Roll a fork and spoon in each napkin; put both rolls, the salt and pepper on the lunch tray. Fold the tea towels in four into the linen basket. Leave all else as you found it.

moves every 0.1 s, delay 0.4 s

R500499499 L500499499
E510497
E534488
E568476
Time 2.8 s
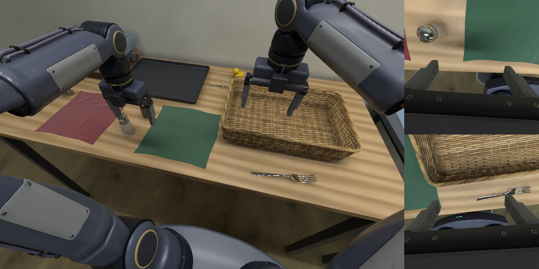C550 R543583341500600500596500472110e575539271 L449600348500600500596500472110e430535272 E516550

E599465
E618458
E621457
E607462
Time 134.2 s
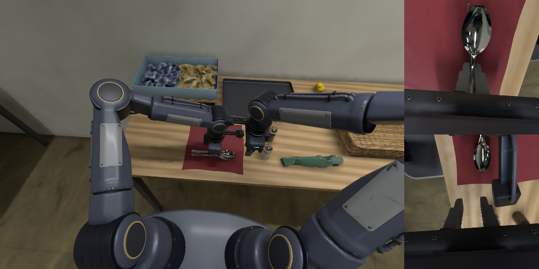C555 R542645333500600500509500600028e585543284 L513672344500600500487500401006e439586337 E505555

hold
hold
hold
hold
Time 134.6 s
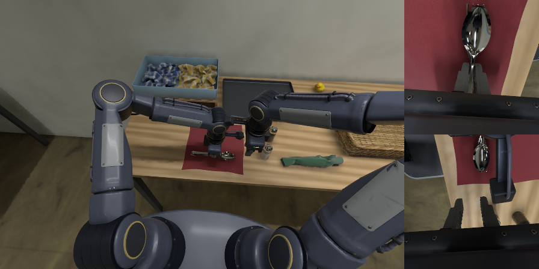C555 R542645333500600500509500600028e585543284 L513674344500600500486500401020e440587337 E505555

hold
hold
R497514497 L499483499
R493527495 L497469498500499500505e493485494
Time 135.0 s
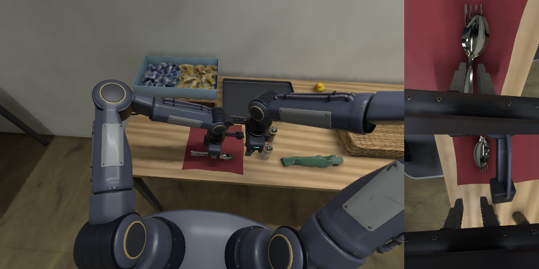C555 R542645333500600500509500600028e585543284 L513674344500600500486500401018e440587337 E505555

R486528494 L485475493e483485492
R479523495 L472488488500498500510e474488490
R475521496500500500500 L465496486500497500500e469489488
R476521496 L466499485500497500500e471491487
R481525495 L472508482e477496490
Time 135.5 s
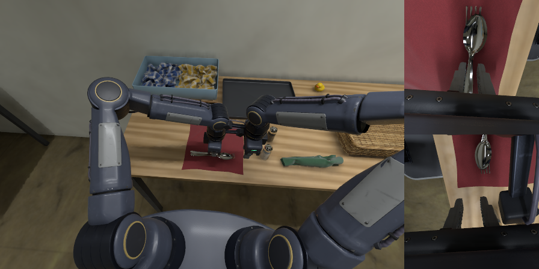C555 R540652332500600500509500600028e583546290 L512666344500600500487500401018e436582335 E505555

R486528494 L479515480e485502495
R492520496 L488512485
hold
R501500499500500500500
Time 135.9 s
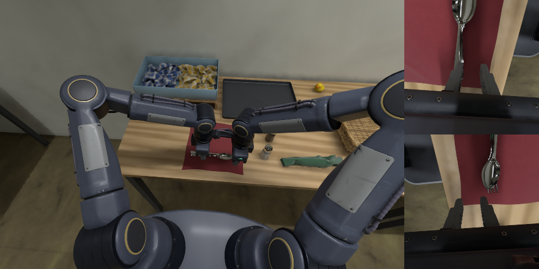C555 R530662331500600500509500600028e577551300 L498665338500600501490501400028e425578330 E505555

hold
hold
hold
L500500500
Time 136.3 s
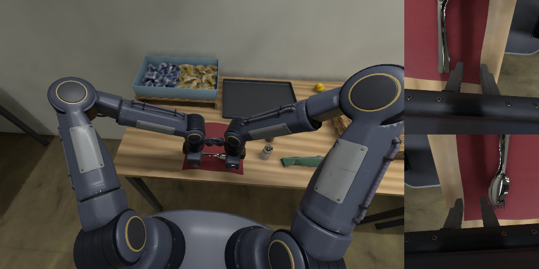C555 R527669329500600500509500600028e574553305 L494669333500600500490500400028e422579329 E505555

hold
hold
hold
R500505500 L500505499
R501511501 L500511499
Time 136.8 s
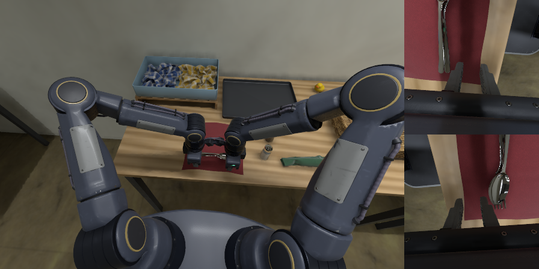C555 R527669329500600500509500600028e574553305 L494669333500600500490500400028e422579329 E505555

R501514501 L500514499
R500514501 L500514499
R500511500 L500511499
R500507499 L500507499
R500505499 L500505499
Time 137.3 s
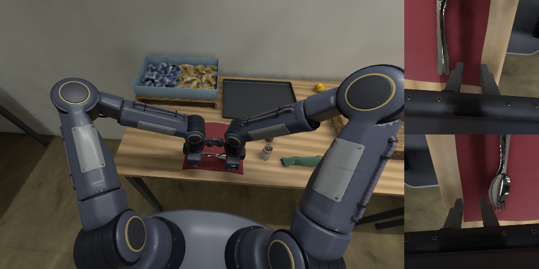C555 R528672330500600500509500600028e573555307 L494673333500600500490500400028e423581331 E505555

R500505499 L500505499
R500503499 L500503499
hold
hold
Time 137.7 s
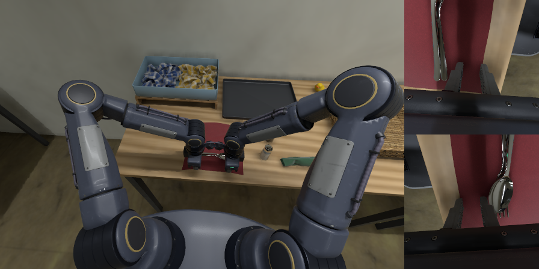C555 R528677330500600500509500600028e572557310 L494677333500600500490500400028e424583332 E505555

R500501499500500500490 L500501499500500500491
R500501499500500500490
R500501499500500500490
R500501499500500500497
L500501499500499500503
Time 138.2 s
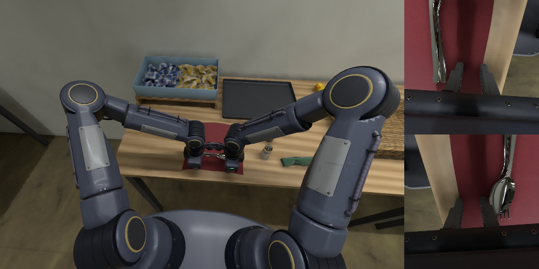C555 R528678331500600500509500600028e572558310 L494678333500600500490500400028e424583332 E505555

hold
R500501500500500500492 L500502500500500500496
R501501501 L500502501
R501501502500500500490 L500502503500500500491
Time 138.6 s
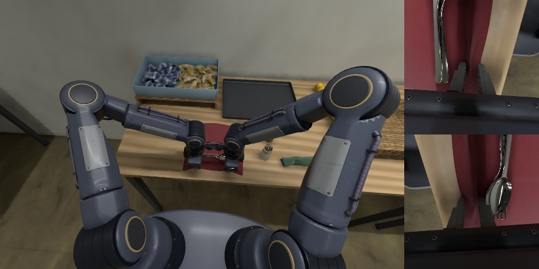C555 R528678331500600500509500600021e572558310 L494678333500600500490500400019e424583332 E505555

R501501503500500500494 L500502503
R501501503500500500494 L500502503500500500490
R501501503 L500502503500500500495
R501501503 L500502503501500500495
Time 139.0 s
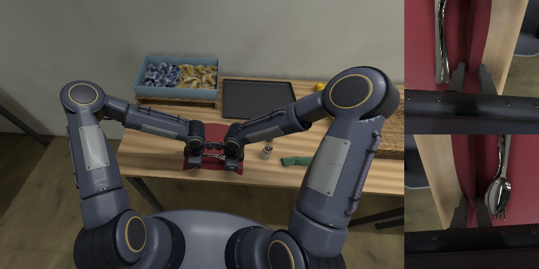C555 R528678331500600500509500600011e572558310 L494678334500600500491500400022e424584332 E505555

L499501502501500501495
R501501501 L499501502500500501494e499505501
R501501502 Le498505501
L500501501500500500495
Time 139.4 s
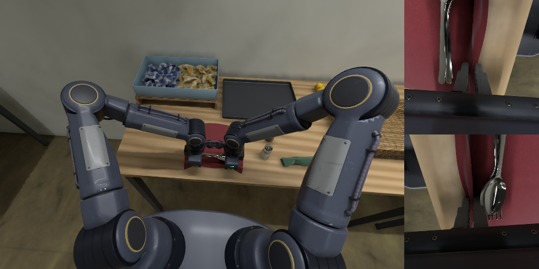C555 R528678333500600500509500600006e572558311 L494678336501600500491500400012e424584333 E505555

hold
L500501500
hold
hold
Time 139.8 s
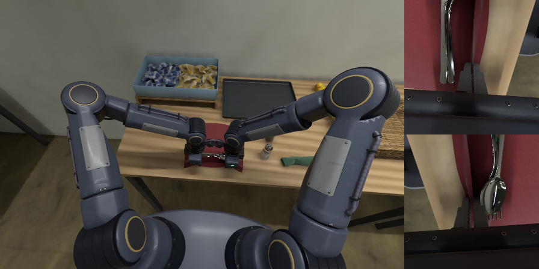C555 R528677333500600499509501600006e573558311 L494677336500600500490500400002e424584333 E505555

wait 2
R501496501499500500500 L500497500498499500500
R501492502497500500500 L500492501496499500500
R500489501496500501500 L501489502496500500500
R500489500495500501500 L501489501496500501500
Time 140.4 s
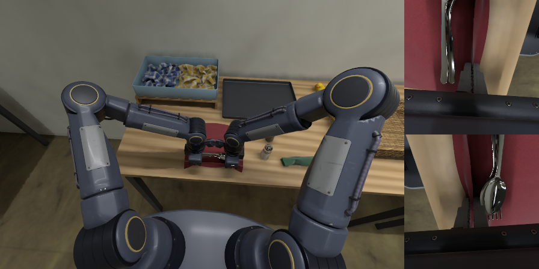C555 R528677333500600499509501600006e573558311 L494677336500600500490500400001e424584333 E505555

R501490503493500501500 L501490503494500501500
R501492507491500501500 L501491506491500501500
R501493508491500501500 L501492508490500501500
R500492508491500501500 L501493508491500501500
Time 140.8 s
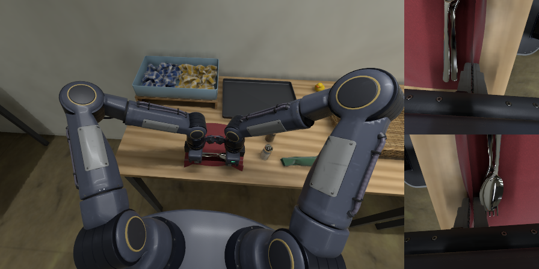C555 R528674334499600495509505599006e575558310 L495674337500600495491495401001e424584332 E505555

R501494507491500501500 L501495507492500501500
R501497508492500501500 L501497507492500501500
R501499508493500501500 L501498507492500501500
R501498508493500501500 L501499507492500501500
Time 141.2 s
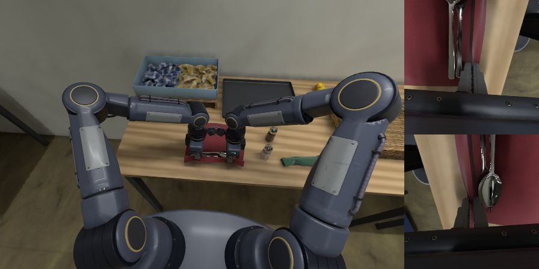C555 R529671337498598482508518598006e578562311 L495671340498598482491482402001e424585333 E505555

R501498507492500500500 L501499507493500501500
R501498507492500500500 L501499508493500501500
R501500509492500501500 L501499509492500501500
R501501510492500501500 L501501510491500501500
